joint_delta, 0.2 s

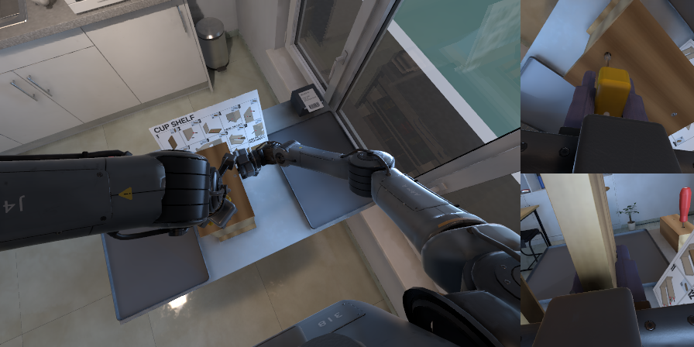R joints 42 20 -84 47 -8 62 37, 506 11 220, 3 100 1, 100 -3 0, 20. L joints 128 6 -125 126 -46 15 -35, 329 34 426, 0 1 -100, 86 51 0, 26. Torso joints 657. Base. Camera 209 -21 962, 30 -13 -94, -40 -92 0

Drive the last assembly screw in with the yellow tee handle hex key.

R503501497503498499500480 L516483473502538497223474
